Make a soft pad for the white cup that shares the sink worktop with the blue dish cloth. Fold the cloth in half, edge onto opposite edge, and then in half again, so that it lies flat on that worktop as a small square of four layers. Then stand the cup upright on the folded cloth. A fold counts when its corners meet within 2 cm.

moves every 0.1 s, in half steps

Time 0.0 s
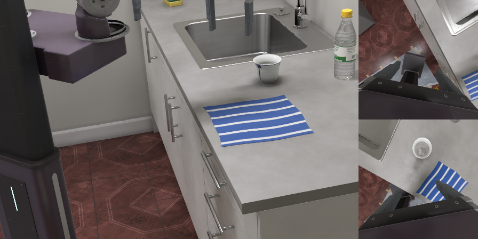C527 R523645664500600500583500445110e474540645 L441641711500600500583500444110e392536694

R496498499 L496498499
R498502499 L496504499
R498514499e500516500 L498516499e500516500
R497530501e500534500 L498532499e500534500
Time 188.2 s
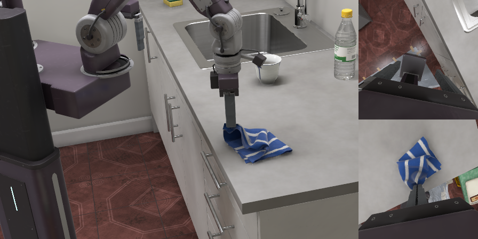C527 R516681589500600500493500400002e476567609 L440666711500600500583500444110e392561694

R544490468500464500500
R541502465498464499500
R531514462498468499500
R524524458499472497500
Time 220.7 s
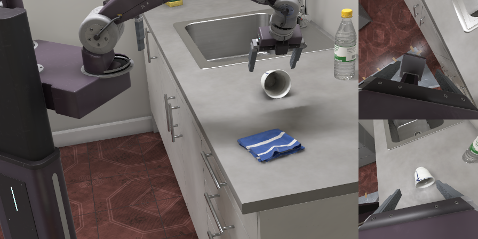C527 R550668650488584552599504516110e497587621 L441666711500600500583500444110e392561694

R510516545515466492500
R515530549
R514532540503500499500
R508524526
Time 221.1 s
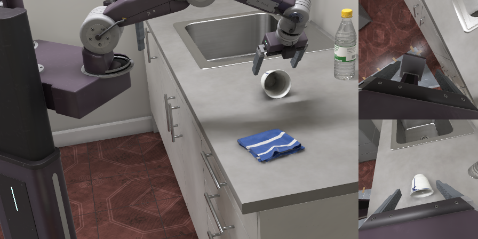C527 R553674659484582555596500527110e503598625 L441666711500600500583500444110e392561694

R503512509
R499502502
hold
hold
hold
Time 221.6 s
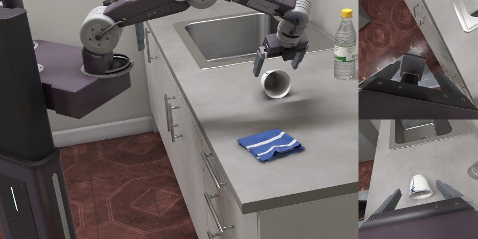C527 R554675659485582555596500526110e503599625 L441666711500600500583500444110e392561694

R497506503
R496516505500502500500
R494530511500504500500
R495536515500506500500
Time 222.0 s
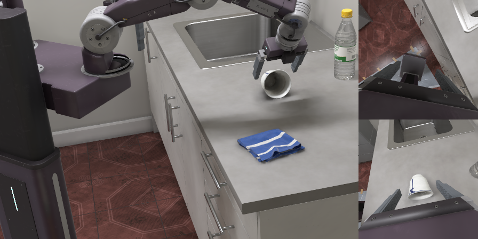C527 R554677660485582555597500525110e503600626 L441666711500600500583500444110e392561694

R494538519
R494536519500502500495
R494534519
R494532519499500497494
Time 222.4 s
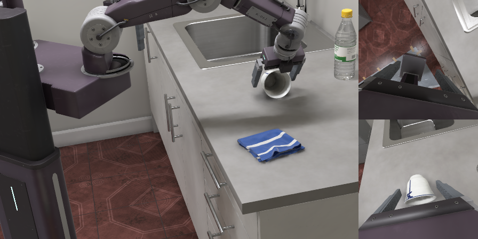C527 R553687665486582556597501523106e504603628 L441666711500600500583500444110e392561694

R492526516
R494518513
R496508507
hold
